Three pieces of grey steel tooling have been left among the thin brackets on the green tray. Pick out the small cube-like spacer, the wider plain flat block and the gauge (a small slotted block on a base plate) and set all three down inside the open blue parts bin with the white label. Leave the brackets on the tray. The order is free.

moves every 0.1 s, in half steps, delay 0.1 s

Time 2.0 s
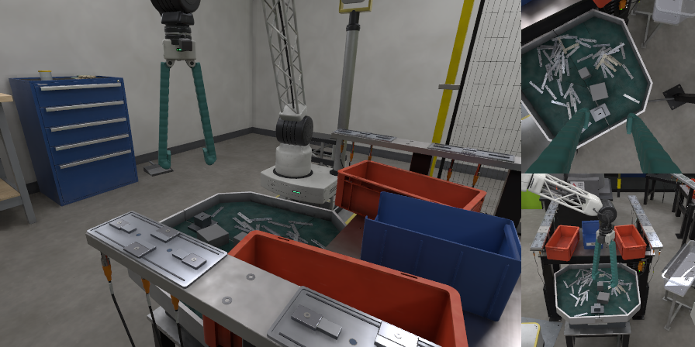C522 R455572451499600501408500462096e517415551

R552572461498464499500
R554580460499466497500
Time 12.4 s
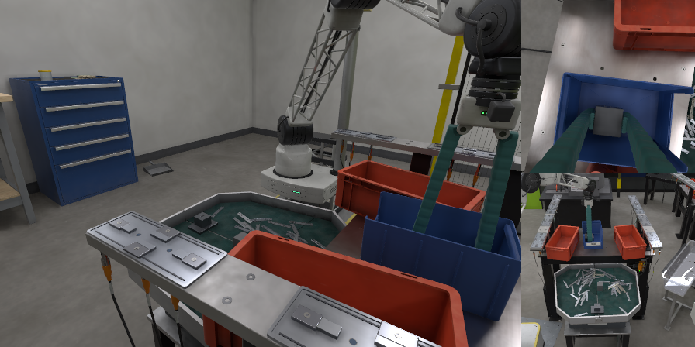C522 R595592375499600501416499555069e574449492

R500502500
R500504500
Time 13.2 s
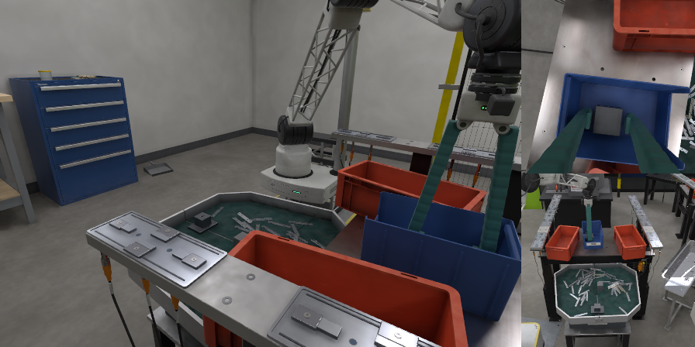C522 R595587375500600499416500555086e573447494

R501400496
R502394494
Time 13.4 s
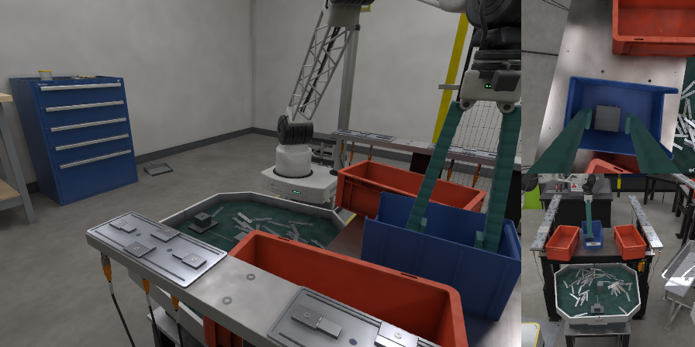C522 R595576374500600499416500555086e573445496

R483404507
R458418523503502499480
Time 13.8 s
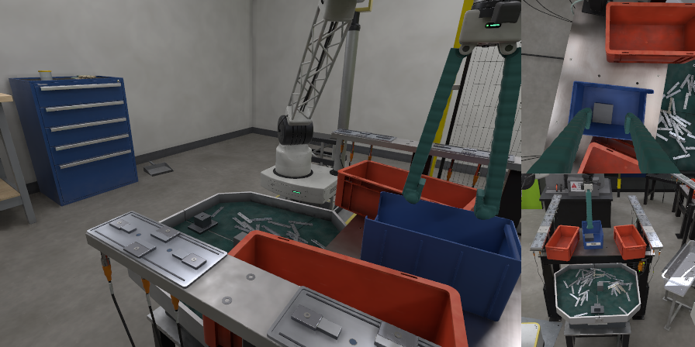C522 R586558379501600499417501556086e568439503

R405490551
R402502556501502503500
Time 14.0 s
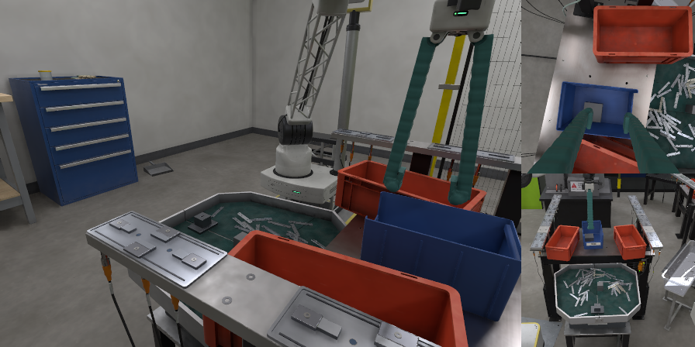C522 R576556384501600499417502556072e562434509

R403510557
R403512557503502503500
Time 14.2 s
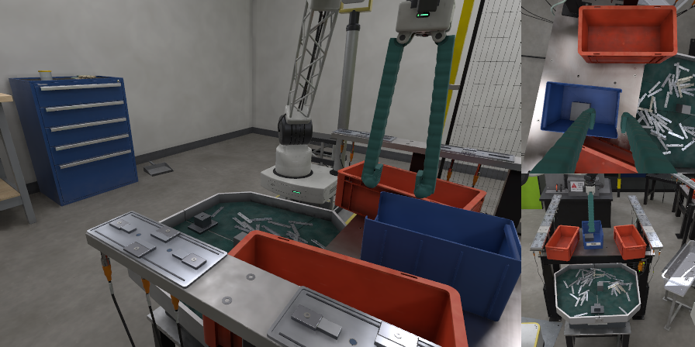C522 R566557390501600499417502556066e557430515

R402520555503502503500
R403526553
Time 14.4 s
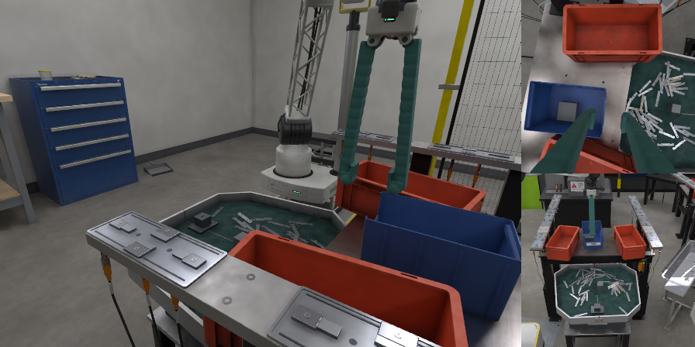C522 R555559396501600499418502557066e553427520

R407532552501502503500
R410538551503504503500
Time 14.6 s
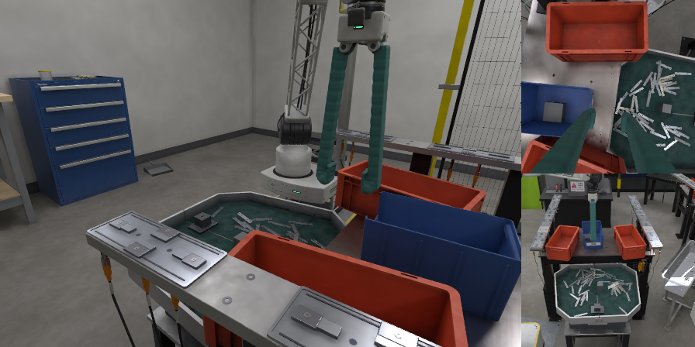C522 R545562401502600499418502557066e548424524

R413544548
R416550545501502504500
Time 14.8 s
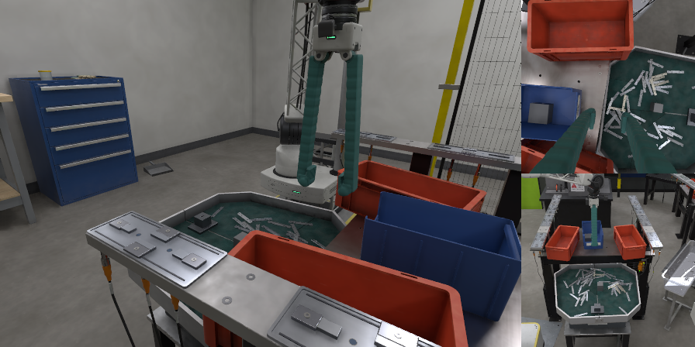C522 R535566406502600500419501558066e544423527

R413556543501502504500
R410558545
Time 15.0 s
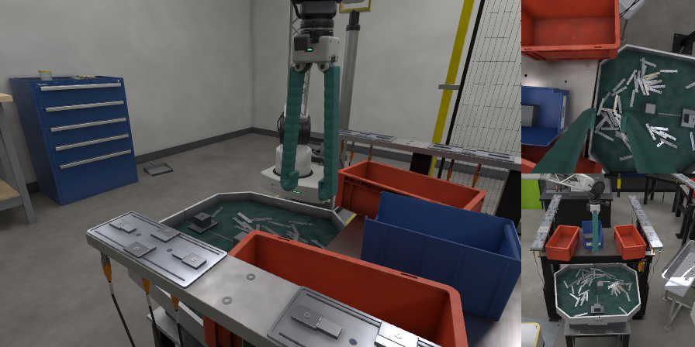C522 R526571411501600499419501559066e541422529

R410558545501502503500
R415554548501504503500
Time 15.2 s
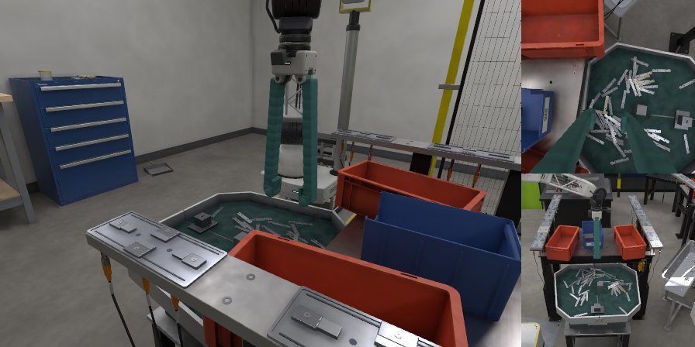C522 R516578416502600499419502559066e537421530

R419554548
R423556545
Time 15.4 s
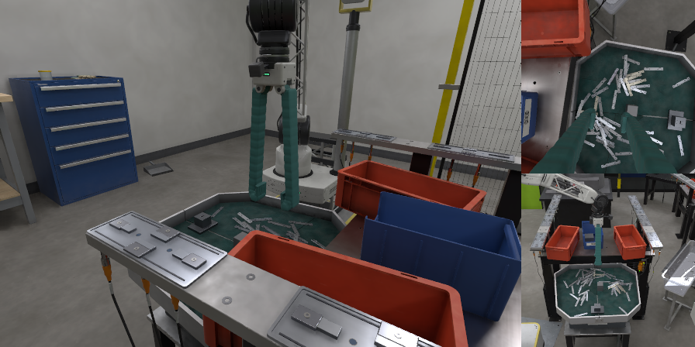C522 R507583421502600500420502560066e533421531

R428560540
R436568537
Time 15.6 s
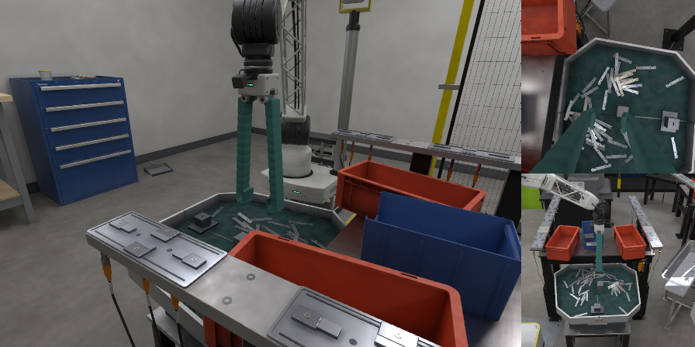C522 R499589425502600500420502560066e529421532

R455566526
R476556513501502504500
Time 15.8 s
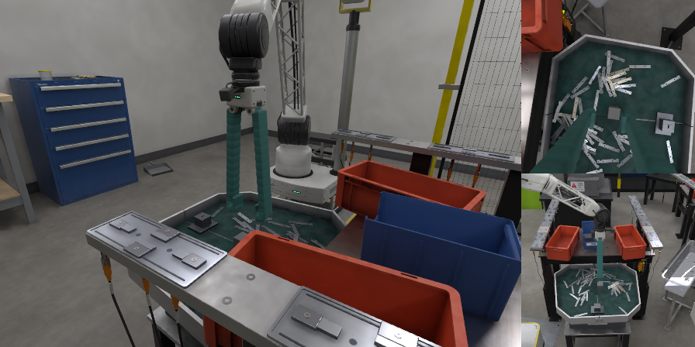C522 R494596428502600500420502560066e526422530

R493534502
R500516500
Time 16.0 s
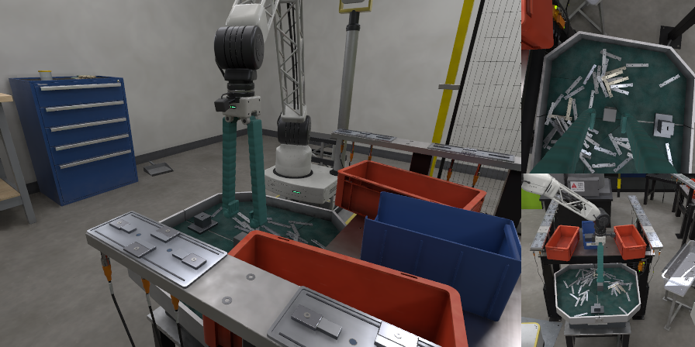C522 R493600429501600500421501561066e525423529

R503504499
hold
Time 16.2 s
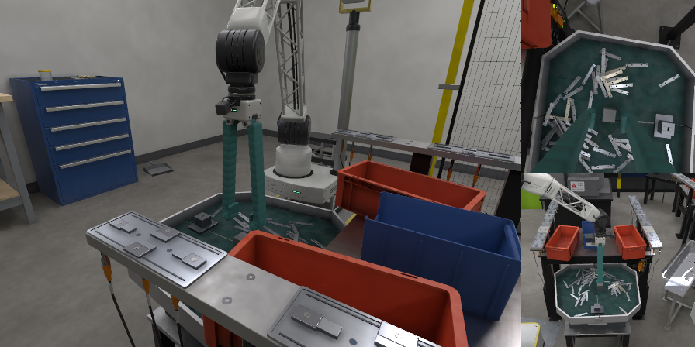C522 R493601429500600500421500561066e526423529

hold
R500512500
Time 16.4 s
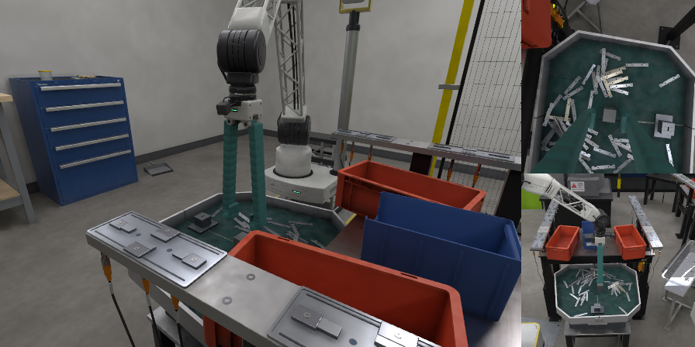C522 R493601429500600500421500561066e526423529

R498528499
R498548499
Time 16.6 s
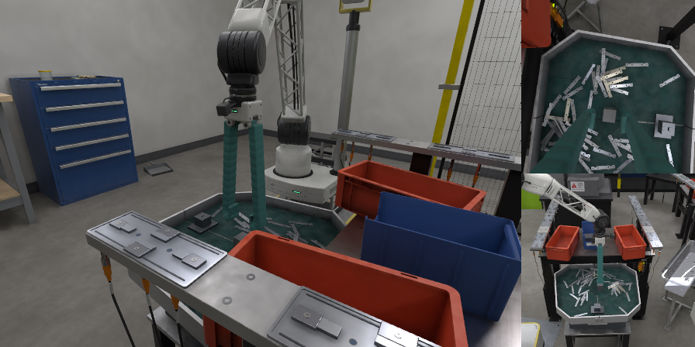C522 R493603429500600500421500561066e525424527

R498562499
R500566500
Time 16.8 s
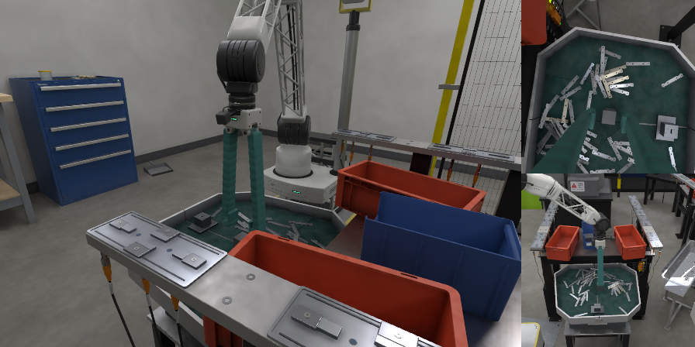C522 R492609429500600500421500561066e524426524

R501558498500500500486
R501542498
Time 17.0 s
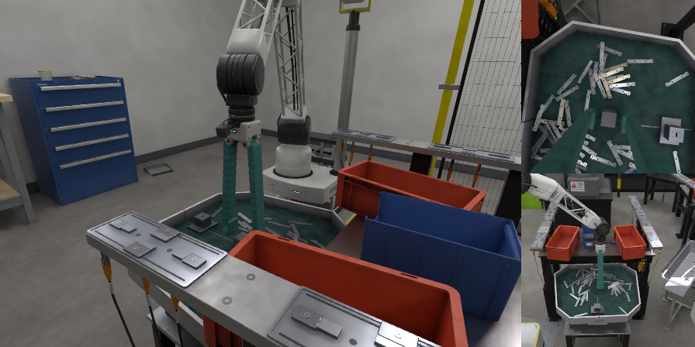C522 R492615429500600500421500561066e523428521

R499532502
R499520502
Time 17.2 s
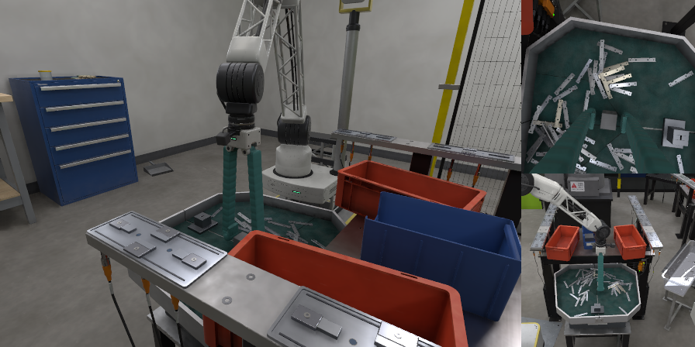C522 R492619429500600500421500561065e522429519

hold
hold
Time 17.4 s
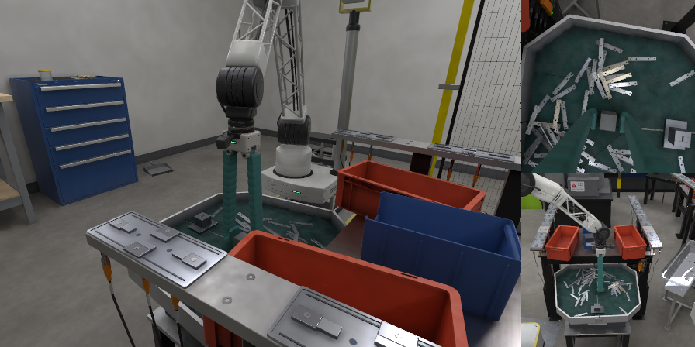C522 R492619429500600500421500561052e522429519

R503502499500500500474
hold
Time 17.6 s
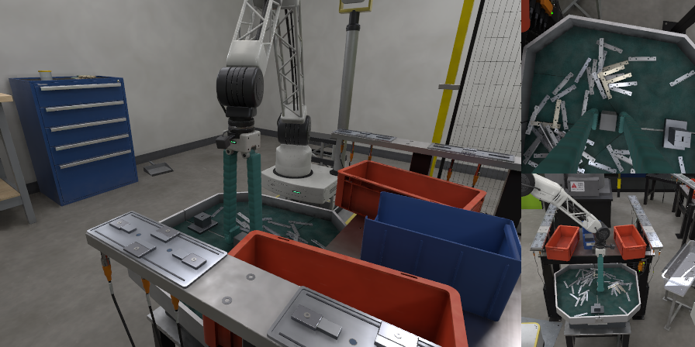C522 R492619429500600500421500561047e522429519

hold
hold
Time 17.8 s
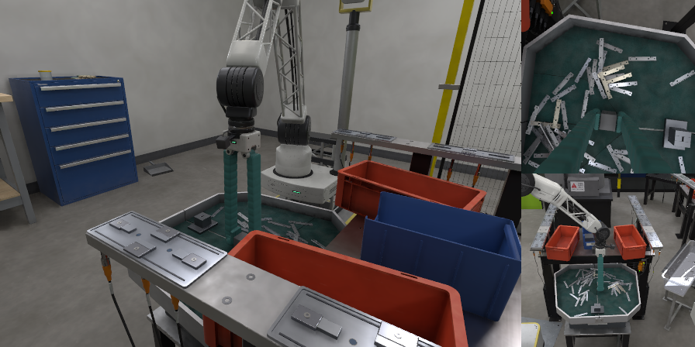C522 R492619429500600500421500561039e522429519

hold
hold
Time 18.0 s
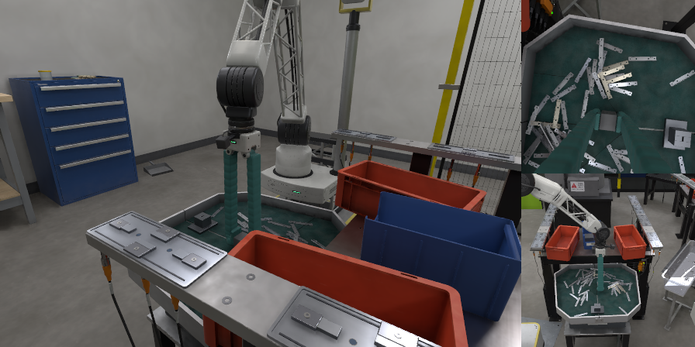C522 R492619429500600500421500561039e522429519

R500500500
R500486500
R499468502
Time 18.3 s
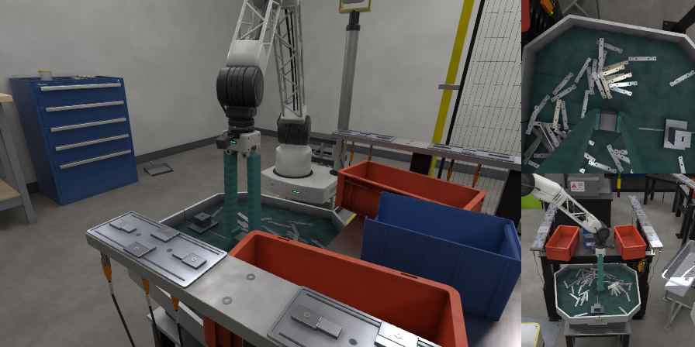C522 R492619429500600500421500561039e522429519

R500442500
R501424498
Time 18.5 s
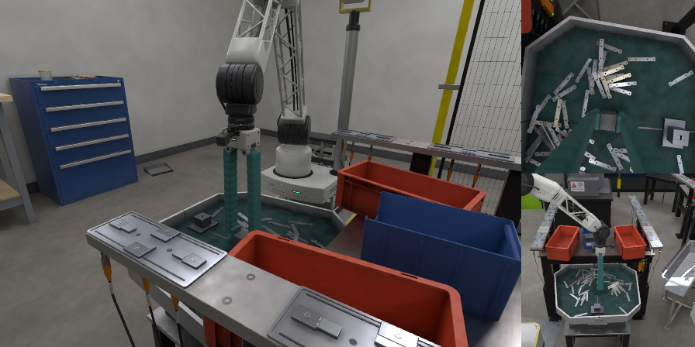C522 R492615429500600500421500561039e523427523

R501412498
R501414498
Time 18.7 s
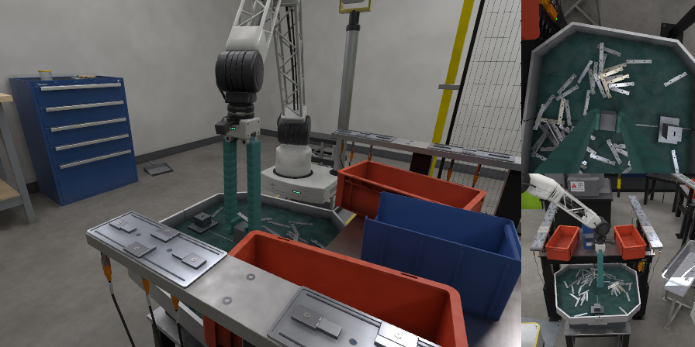C522 R492606429500600500421500561039e525424527

R502436501
R502458501
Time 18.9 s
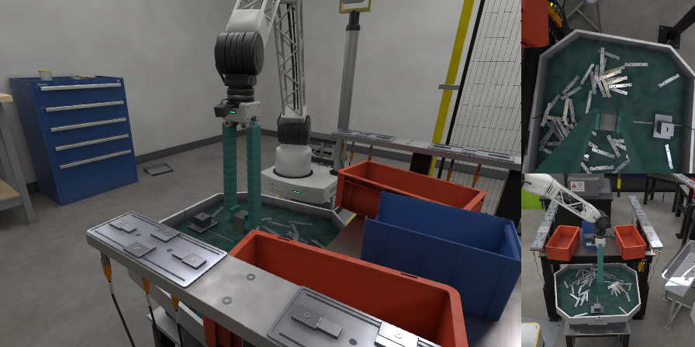C522 R492598429500600500421500561039e526422531

R502482501
hold
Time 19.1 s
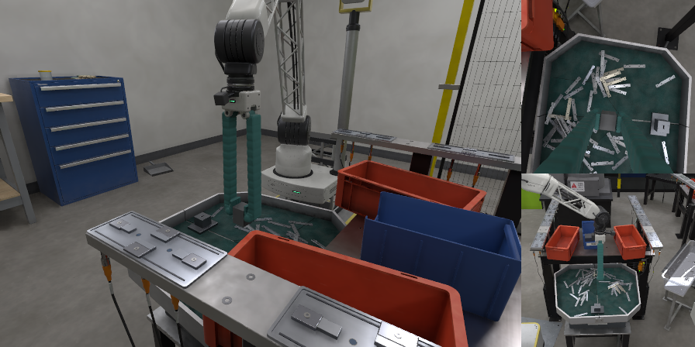C522 R492594430500600500421500561039e526422532

hold
R501496496
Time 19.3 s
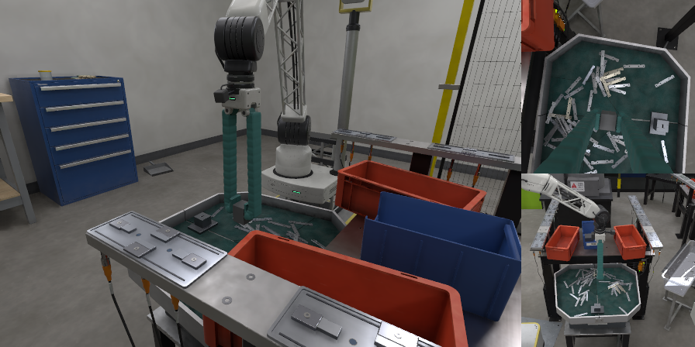C522 R492594430500600500421500561039e526422532

R513486488
R529474478
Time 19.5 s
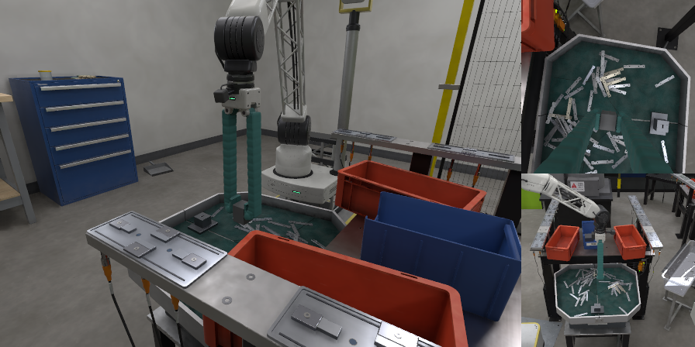C522 R493593429500600500421500561039e526422532

R547458464
R561446454
